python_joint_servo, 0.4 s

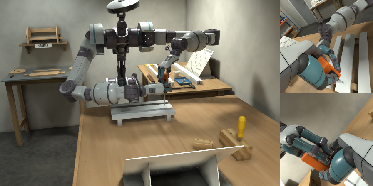R joints 73 25 -64 98 126 -45 13, 547 213 998, -77 63 -12, 63 77 0, 36, tips 23 29 153, 31 84 155, 6 86 155. L joints 111 76 -85 131 89 -55 4, 547 219 1028, -3 0 -100, -61 79 2, 32, tips 37 -32 152, 28 -89 155, 6 -80 153. Torso joints 453. Base. Camera 2153 -198 1496, -94 15 -31, 16 99 -3
right.servo_j([1.278, 0.444, -1.123, 1.708, 2.205, -0.782, 0.233])
right.gripper.move(0.036)
right.move_thumb(0.023, 0.029, 0.153)
right.move_index(0.031, 0.084, 0.155)
right.move_middle(0.006, 0.086, 0.155)
left.servo_j([1.938, 1.323, -1.489, 2.290, 1.548, -0.959, 0.063])
left.gripper.move(0.032)
left.move_thumb(0.037, -0.032, 0.152)
left.move_index(0.028, -0.089, 0.155)
left.move_middle(0.006, -0.080, 0.153)
torso.move(0.453)
base.move(0.000, 0.000, 0.000)

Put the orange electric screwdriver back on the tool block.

right.servo_j([1.275, 0.442, -1.120, 1.705, 2.206, -0.785, 0.226])
right.gripper.move(0.021)
right.move_thumb(0.025, 0.069, 0.139)
right.move_index(0.030, 0.056, 0.145)
right.move_middle(0.006, 0.072, 0.150)
left.servo_j([1.936, 1.326, -1.490, 2.290, 1.546, -0.958, 0.058])
left.gripper.move(0.017)
left.move_thumb(0.033, -0.069, 0.139)
left.move_index(0.029, -0.058, 0.145)
left.move_middle(0.006, -0.070, 0.149)
